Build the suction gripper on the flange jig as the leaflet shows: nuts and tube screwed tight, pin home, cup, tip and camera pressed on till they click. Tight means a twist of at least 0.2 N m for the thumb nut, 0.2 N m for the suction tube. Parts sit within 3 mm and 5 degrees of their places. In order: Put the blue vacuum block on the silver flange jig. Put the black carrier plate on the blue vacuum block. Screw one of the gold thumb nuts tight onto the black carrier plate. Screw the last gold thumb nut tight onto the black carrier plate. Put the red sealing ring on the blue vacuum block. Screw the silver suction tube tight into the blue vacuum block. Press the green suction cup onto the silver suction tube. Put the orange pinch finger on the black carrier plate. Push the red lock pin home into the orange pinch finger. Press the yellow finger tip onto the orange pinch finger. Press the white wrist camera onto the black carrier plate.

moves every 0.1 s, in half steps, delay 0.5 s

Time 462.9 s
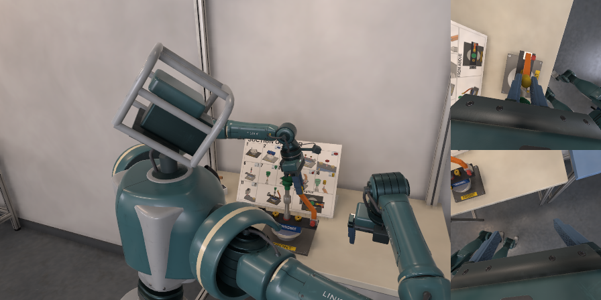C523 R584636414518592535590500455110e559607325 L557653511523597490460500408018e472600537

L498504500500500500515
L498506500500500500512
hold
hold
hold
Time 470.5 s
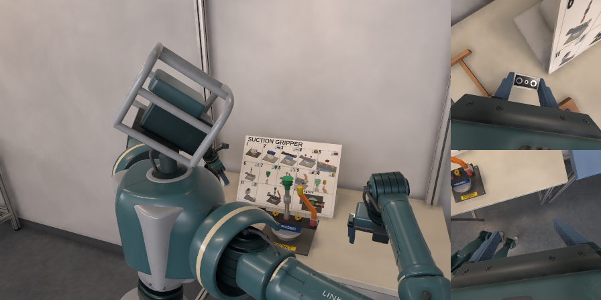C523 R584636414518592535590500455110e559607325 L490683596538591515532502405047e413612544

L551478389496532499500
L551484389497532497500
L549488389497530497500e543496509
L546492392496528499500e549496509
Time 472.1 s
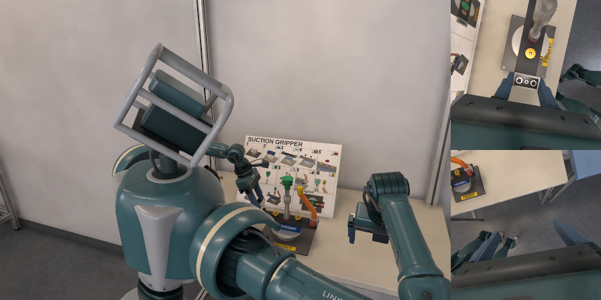C523 R584636414518592535590500455110e559607325 L523673526538591484460500408047e429610547

L500518502
L500520502
L500514500
L500512500
L498512500
hold
L500508500
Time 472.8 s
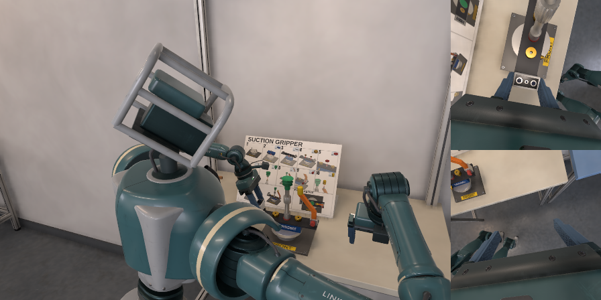C523 R584636414518592535590500455110e559607325 L523675526538591484460500408047e429611547

hold
hold
hold
hold
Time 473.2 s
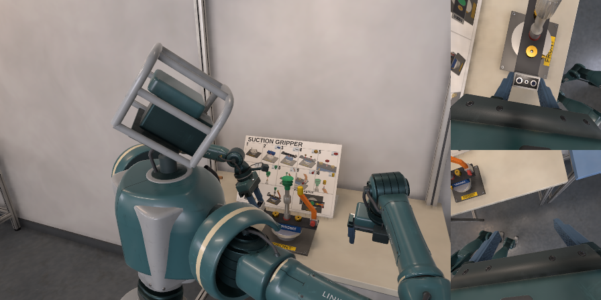C523 R584636414518592535590500455110e559607325 L523677526538591484460501408047e429612547

L500504500
L500508500
L502512500
L502514500
hold
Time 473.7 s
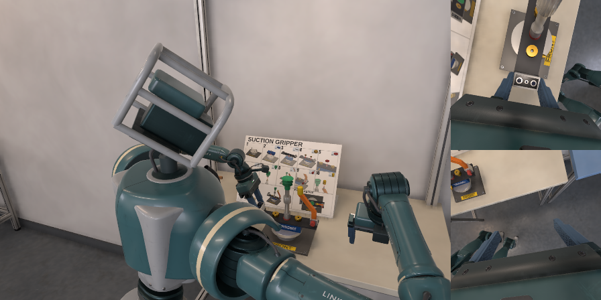C523 R584636414518592535590500455110e559607325 L523678526538591484460500408047e430612547

hold
hold
L502510500
L502506500
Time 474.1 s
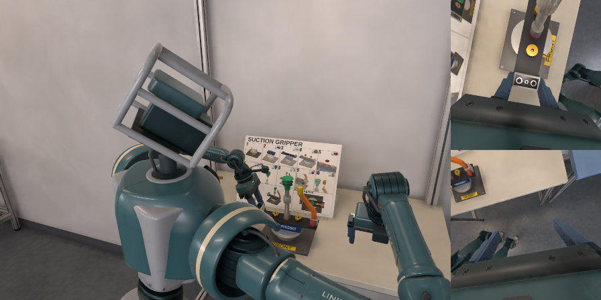C523 R584636414518592535590500456110e559607325 L523679526538591484460501408047e430612547

L502502500
L500498500
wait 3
L502498500500500500514
L500498500500500500512
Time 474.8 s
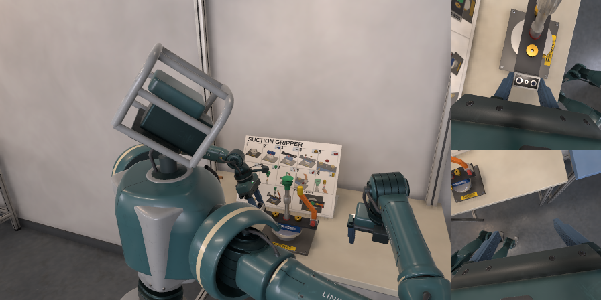C523 R584636414518592535590500455110e559607325 L523679526538591484460501408047e430613547

hold
hold
L500500500
hold
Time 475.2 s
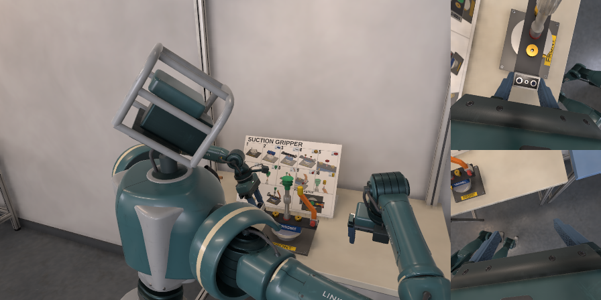C523 R584636414518592535590500455110e559607325 L523679526538591484460501408047e430612547

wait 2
L500474502
L498446500500500500540
L494424490500500500540
L487416478500502500540e487468501
L474414456500502500540
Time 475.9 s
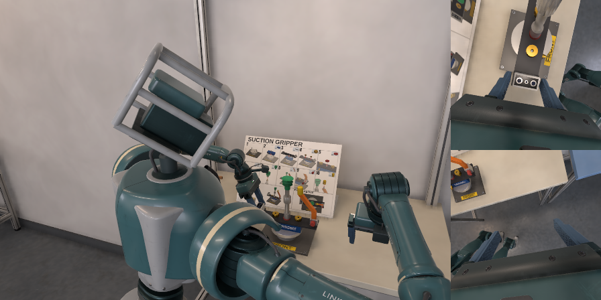C523 R584636414518592535590500455110e559607325 L523679526538591484460501408059e430612547

L461418436
L454426424
L454434422
L461452436500498502500
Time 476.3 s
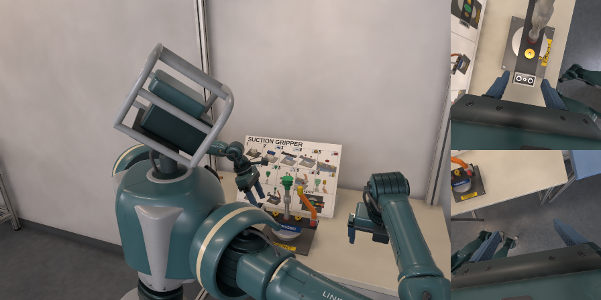C523 R584636414518592535590500455110e559607325 L522669526538591484460501408069e428609547

L471468453
L486484474
hold
hold
